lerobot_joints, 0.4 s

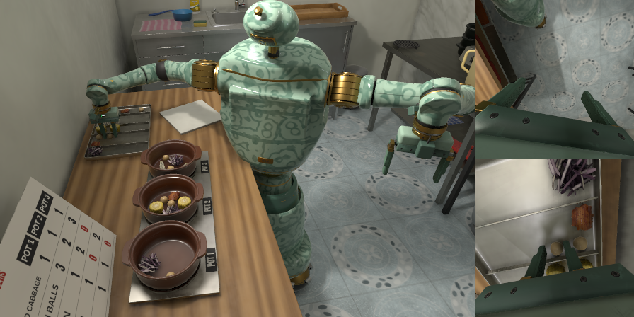R joints 122 131 -108 92 -136 106 -96, 141 -688 24, 0 0 -100, 44 -90 0, 34. L joints 135 81 -99 113 159 -142 89, 400 421 253, 0 0 -100, 0 100 0, 110. Torso joints 243. Base. Camera 1152 184 794, -77 -23 -60, -28 96 -1
{"right_j1.pos": 121.9, "right_j2.pos": 130.9, "right_j3.pos": -108.1, "right_j4.pos": 92.4, "right_j5.pos": -136.4, "right_j6.pos": 106.3, "right_j7.pos": -96.0, "right_grip.pos": 31, "left_j1.pos": 135.2, "left_j2.pos": 81.5, "left_j3.pos": -99.1, "left_j4.pos": 113.0, "left_j5.pos": 159.5, "left_j6.pos": -141.7, "left_j7.pos": 88.9, "left_grip.pos": 100, "t1.pos": 242.8, "forward.pos": 0.0, "left.pos": 0.0, "turn_left.pos": 0.0}

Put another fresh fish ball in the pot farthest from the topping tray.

{"right_j1.pos": 122.3, "right_j2.pos": 131.0, "right_j3.pos": -108.9, "right_j4.pos": 92.3, "right_j5.pos": -136.4, "right_j6.pos": 105.5, "right_j7.pos": -95.5, "right_grip.pos": 31, "left_j1.pos": 135.1, "left_j2.pos": 81.5, "left_j3.pos": -99.1, "left_j4.pos": 113.0, "left_j5.pos": 159.4, "left_j6.pos": -141.7, "left_j7.pos": 88.8, "left_grip.pos": 100, "t1.pos": 242.8, "forward.pos": -0.1, "left.pos": -0.1, "turn_left.pos": 0.0}
